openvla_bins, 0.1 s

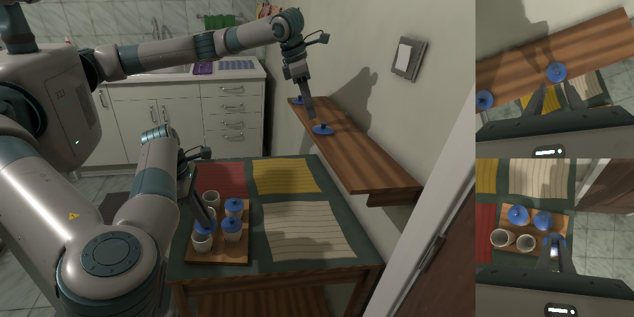R -91 169 722, 32 79 51, -1 55 -84, 17. L 228 -147 811, 37 80 46, -13 54 -83, 46. Base. Camera 1437, -2 -84 -54

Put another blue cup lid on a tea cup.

126 131 131 128 128 128 26 132 129 126 128 128 128 91 128 128 128
